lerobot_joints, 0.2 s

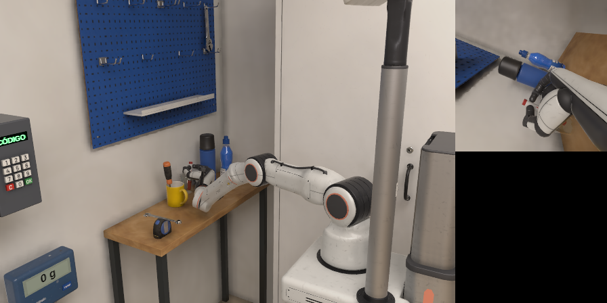R joints 19 83 44 58 -60 88, 943 -416 130, 95 -22 21, -20 -97 -13, 2, tips 25 49 154, 26 80 156, 9 65 89, -15 61 79, -31 59 72. Torso joints 505. Camera -260 1112 762, 52 -81 -28, -84 -54 -2
{"j1.pos": 18.7, "j2.pos": 83.4, "j3.pos": 43.9, "j4.pos": 57.7, "j5.pos": -60.0, "j6.pos": 87.7, "grip.pos": 2, "thumb_x.pos": 24.6, "thumb_y.pos": 49.0, "thumb_z.pos": 154.4, "index_x.pos": 26.1, "index_y.pos": 80.4, "index_z.pos": 156.4, "middle_x.pos": 9.2, "middle_y.pos": 64.5, "middle_z.pos": 89.0, "ring_x.pos": -14.7, "ring_y.pos": 61.2, "ring_z.pos": 79.3, "little_x.pos": -31.2, "little_y.pos": 59.5, "little_z.pos": 71.9, "t1.pos": 505.0}

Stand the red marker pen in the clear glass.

{"j1.pos": 18.8, "j2.pos": 83.8, "j3.pos": 43.6, "j4.pos": 57.6, "j5.pos": -60.1, "j6.pos": 87.8, "grip.pos": 0, "thumb_x.pos": 25.2, "thumb_y.pos": 54.3, "thumb_z.pos": 152.2, "index_x.pos": 27.0, "index_y.pos": 75.0, "index_z.pos": 153.8, "middle_x.pos": 9.2, "middle_y.pos": 64.5, "middle_z.pos": 88.9, "ring_x.pos": -14.6, "ring_y.pos": 60.9, "ring_z.pos": 79.3, "little_x.pos": -30.4, "little_y.pos": 59.1, "little_z.pos": 72.3, "t1.pos": 505.1}
